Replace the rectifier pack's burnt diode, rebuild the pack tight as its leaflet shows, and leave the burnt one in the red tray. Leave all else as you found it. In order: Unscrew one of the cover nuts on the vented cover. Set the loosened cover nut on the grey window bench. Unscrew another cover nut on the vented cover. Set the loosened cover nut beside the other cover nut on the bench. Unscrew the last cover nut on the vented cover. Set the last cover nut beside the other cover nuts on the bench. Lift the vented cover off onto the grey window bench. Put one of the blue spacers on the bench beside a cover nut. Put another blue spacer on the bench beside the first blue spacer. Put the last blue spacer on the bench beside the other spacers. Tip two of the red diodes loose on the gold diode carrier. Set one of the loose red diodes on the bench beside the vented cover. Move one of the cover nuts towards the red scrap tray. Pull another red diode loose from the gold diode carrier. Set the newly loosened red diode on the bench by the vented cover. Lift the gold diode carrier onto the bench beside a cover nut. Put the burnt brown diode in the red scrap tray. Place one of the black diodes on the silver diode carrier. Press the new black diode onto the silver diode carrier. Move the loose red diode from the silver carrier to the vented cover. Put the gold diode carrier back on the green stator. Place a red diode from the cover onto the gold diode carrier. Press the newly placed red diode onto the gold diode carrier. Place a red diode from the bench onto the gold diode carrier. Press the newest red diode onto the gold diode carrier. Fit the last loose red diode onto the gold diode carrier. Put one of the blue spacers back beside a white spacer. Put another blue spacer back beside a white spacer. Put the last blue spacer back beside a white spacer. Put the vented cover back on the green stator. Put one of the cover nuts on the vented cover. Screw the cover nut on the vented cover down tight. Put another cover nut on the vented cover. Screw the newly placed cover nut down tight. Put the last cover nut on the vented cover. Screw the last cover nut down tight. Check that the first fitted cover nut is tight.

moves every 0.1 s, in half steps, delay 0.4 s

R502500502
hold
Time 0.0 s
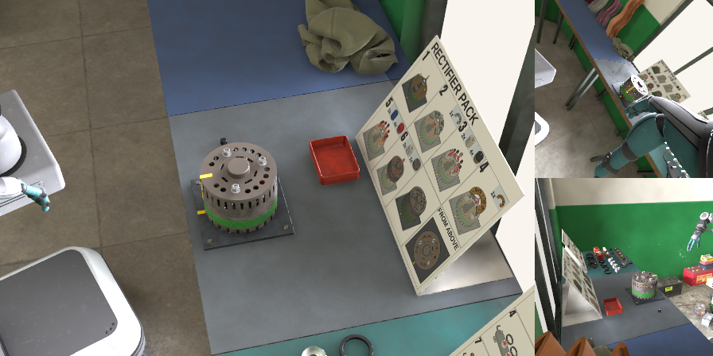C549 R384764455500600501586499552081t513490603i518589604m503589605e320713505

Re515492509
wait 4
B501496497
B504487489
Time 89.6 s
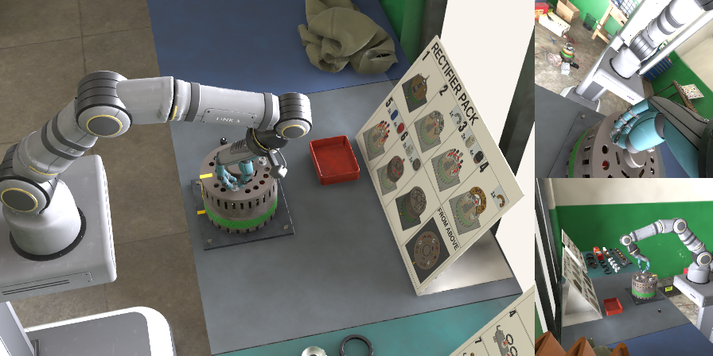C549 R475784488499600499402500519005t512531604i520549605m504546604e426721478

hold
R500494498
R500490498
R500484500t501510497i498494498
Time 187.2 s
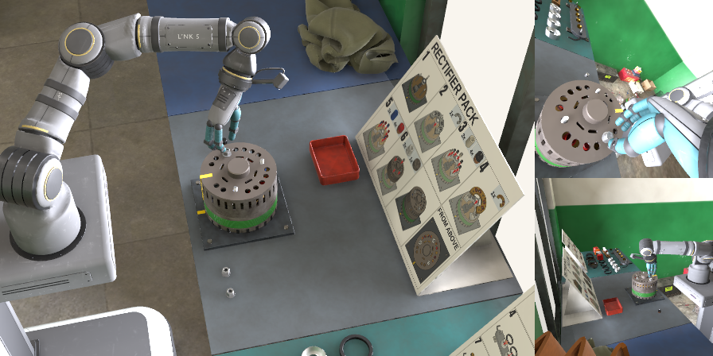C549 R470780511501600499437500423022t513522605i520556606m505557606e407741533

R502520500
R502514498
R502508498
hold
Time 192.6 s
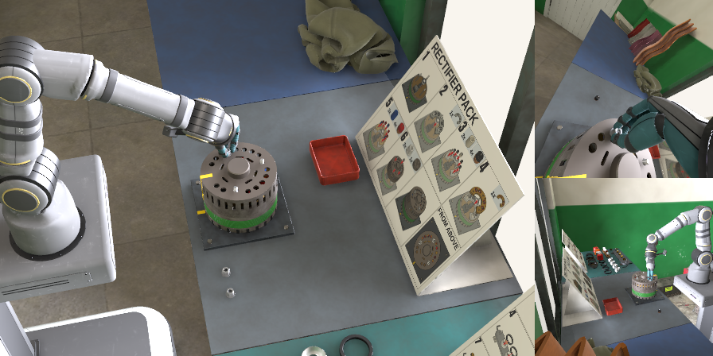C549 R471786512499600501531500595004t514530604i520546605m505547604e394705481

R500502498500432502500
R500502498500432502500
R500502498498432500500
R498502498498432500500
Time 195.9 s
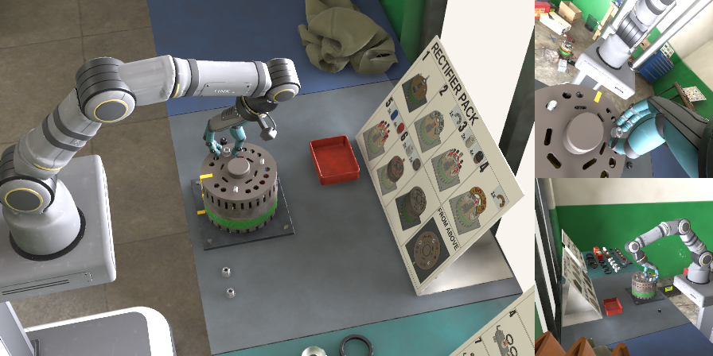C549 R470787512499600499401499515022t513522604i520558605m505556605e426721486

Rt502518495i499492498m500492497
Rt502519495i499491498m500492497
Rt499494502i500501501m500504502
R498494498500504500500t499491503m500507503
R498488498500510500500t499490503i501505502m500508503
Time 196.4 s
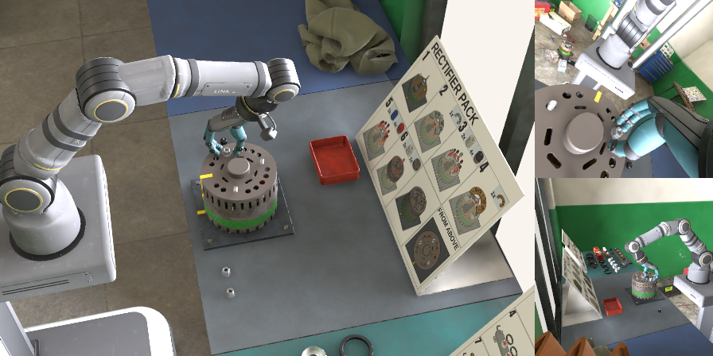C549 R470787512499600499401499515021t513522604i520558605m505555605e426721485

R500484498500520500500t499493501m500503500
R502482498500530500500t500499500i500501500
R502486498500552500500t500502499
R500492498500582500500
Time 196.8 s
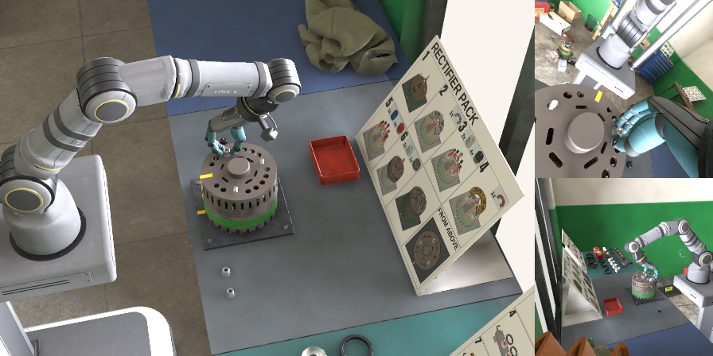C549 R470786512499600499401499517019t513524605i520555605m505555605e425721485

R500496498500604500500
R500498498500614500500
R502498498500616500500
R502498496500616500500
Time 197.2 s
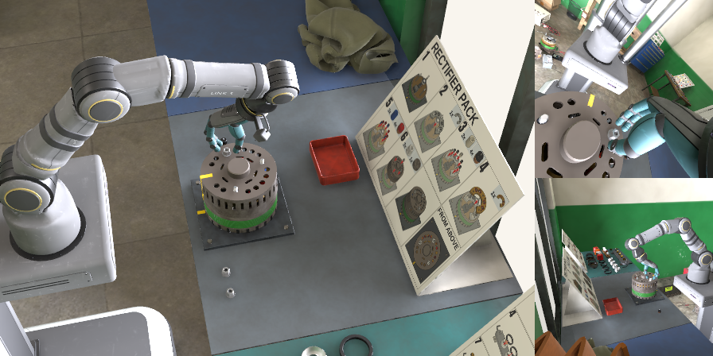C549 R470784512499600499406499534023t512521605i520556605m505557605e424719484

R500498496502616498500
R500498498502616498500
R500498498500616500500
R500500498500614500500
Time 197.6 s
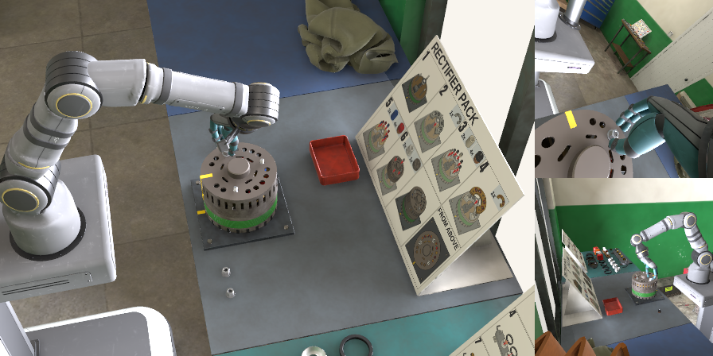C549 R471784512498600499458500591022t513522604i520556605m505557605e410710480

R500500498500614500500
R500500498500616498500
R500498500500612498500
R500498500500602498500e441502532
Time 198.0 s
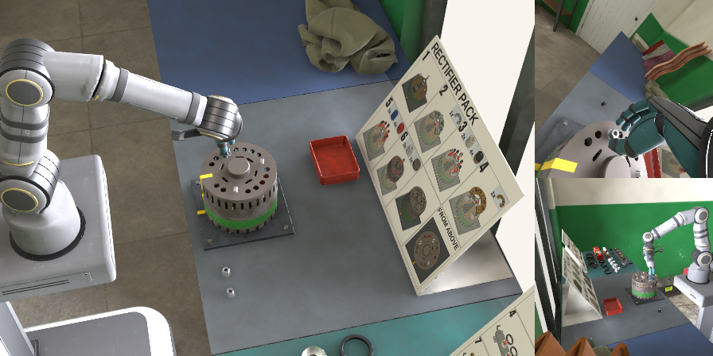C549 R471784512499600500531500595022t513522604i520556605m505557605e392705481

R502498502500596498500
R502498502500596500500
R502498502500598500500e471522593
R502498500500606500500
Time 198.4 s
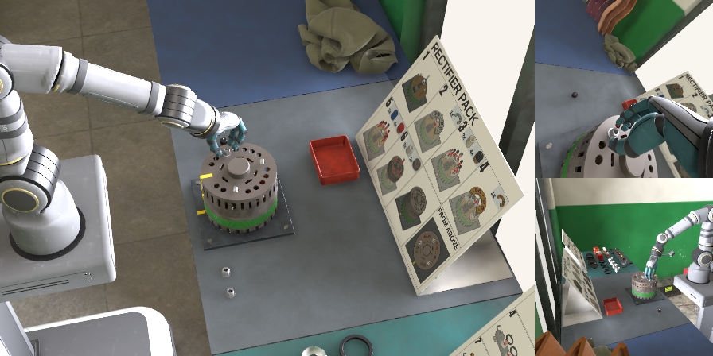C549 R471784511499600501582500557022t513522604i520556605m505557605e381704482

R502500500500612500500
R502504500500616500500
R502504502500616500500e525572628
R500504502500616500500
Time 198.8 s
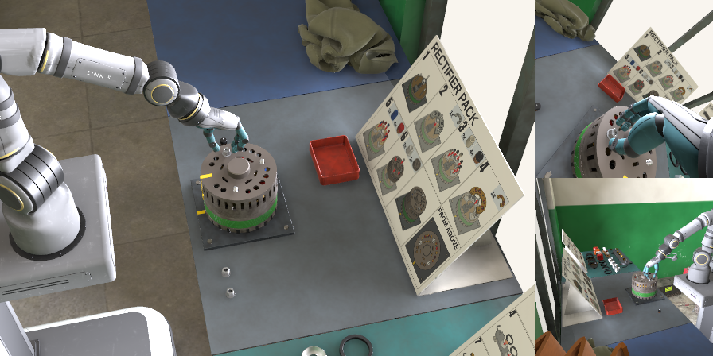C549 R471783510500600501600500499022t513522604i520556605m505557605e373706494

R500502502500616500500
R502500500500616500500
R502500500500616500500
R502500498500616502500
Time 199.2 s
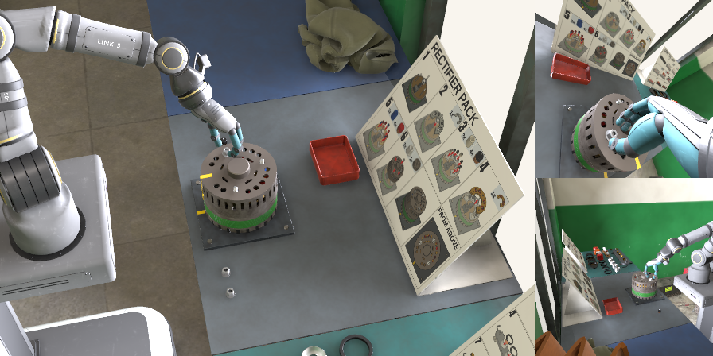C549 R471783510501600501567500426022t513522604i520556605m505557605e376720523

R500500498500614502500
R502502498500598500500
R502504500502572500500
R502506498502546500500
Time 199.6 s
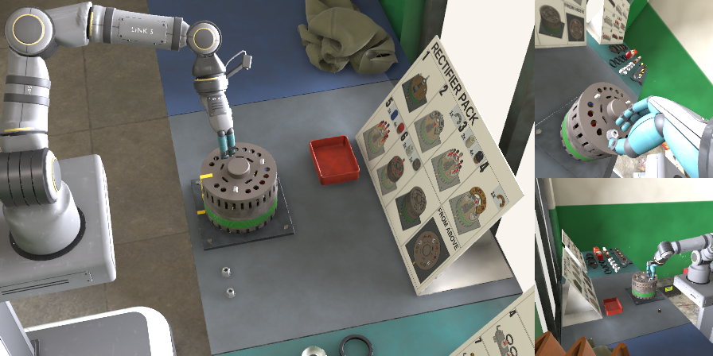C549 R470784510502600499508499400022t513522604i520556605m505557605e387730532

R500508498502528500500
R500510498502514500500
R500510498
hold
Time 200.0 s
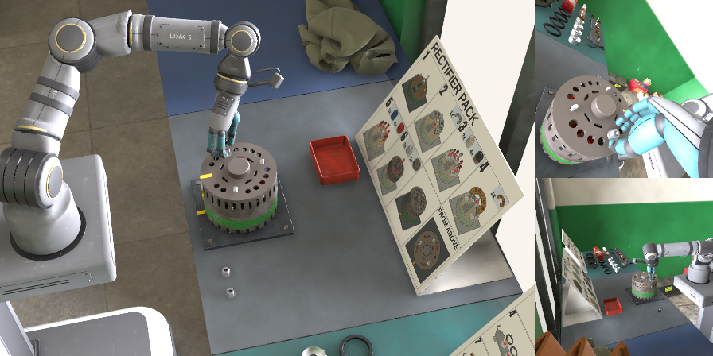C549 R470784511501600498448499415022t513522604i520556605m505557605e403738534

R502502498500500500500
hold
hold
hold
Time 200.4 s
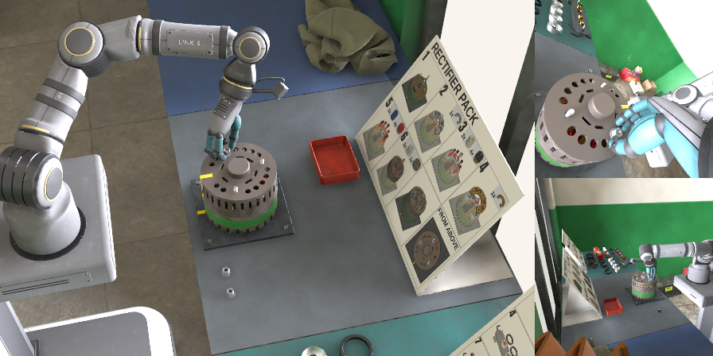C549 R470786511501600499437499422022t513522604i520556605m505557605e406740533

hold
R502498500t501502500i500497500m500498500
Rt500504500i500495500m500496500
Rt500504500i500495500m500496500
R500500498t500504500i500495500m500495500
Rt500504500i500496500m500495500
Rt500504500
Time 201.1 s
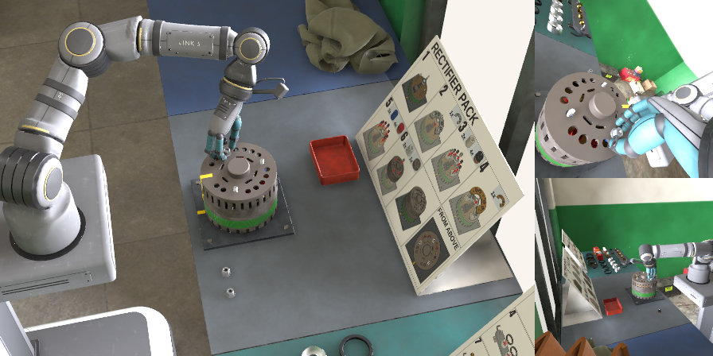C549 R470786511501600499437500422020t513523604i520555605m505556605e407740533

Rt501506498i499497499m500498499
Rt501512495i499494497m500496497
Rt502516493i499492496m500494496
Ri499492497
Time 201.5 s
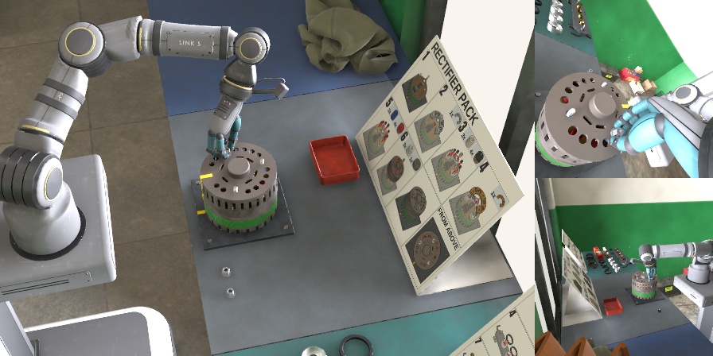C549 R470786511501600499437499422010t513527605i520550606m505550605e407740533

R500498498500498500500t501516494i498492497m499493497
R500498498500488500500m499492497e492490499
R500498498500474500500t501517494
R500498498500456500500
R500498498500444500500i499492497
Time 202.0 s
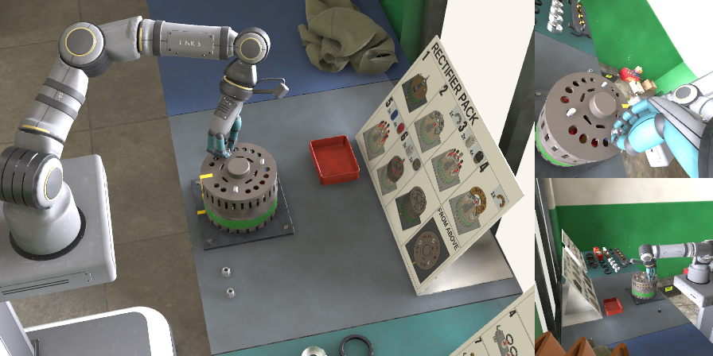C549 R470787511501600499437499422007t514529603i520548605m505550604e407740533

R500498498500436500500t500517493
R500498498500432500500
R500500498500432500500
R500500496500432500500
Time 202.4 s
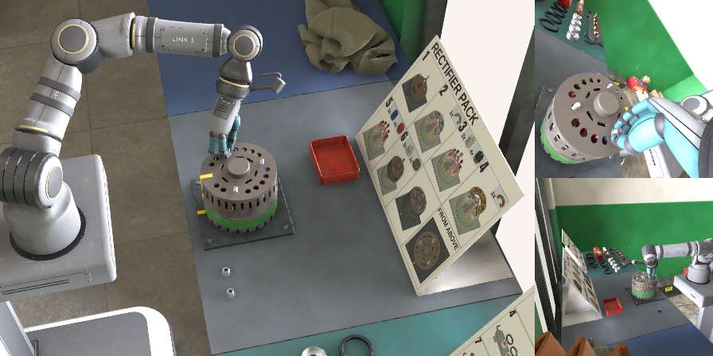C549 R470787511501600499453499412006t514530604i519548605m505549604e403738534

R500500496500432500500
R500498496500432500500
R500498496500432500500e446456465
R500500496500432500500
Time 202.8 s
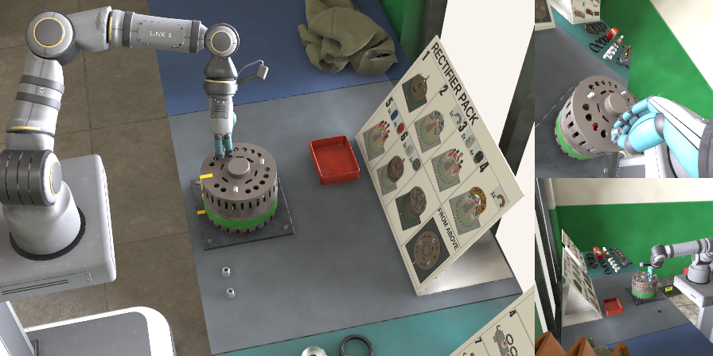C549 R470786510501600499494499400006t513530604i520548604m505549605e393734534

R502500496500432500500
R502500496500432500500
R502500496500432500500
R502500496500432500500
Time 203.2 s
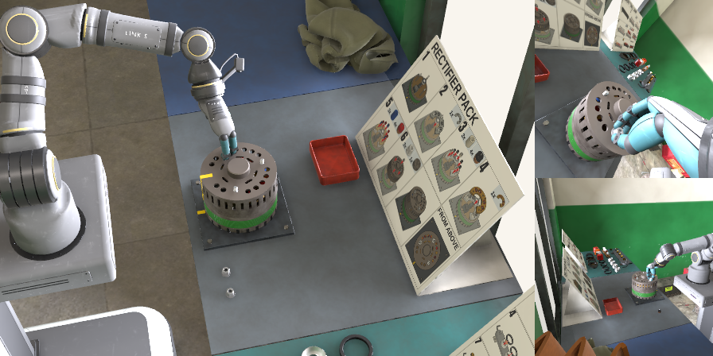C549 R470786510501600500537499407006t513530604i520548604m505549605e382727530

R502500496500432500500
R502500498500432502500t500516494m500492496
R504498498500432502500
R504498498502432502500
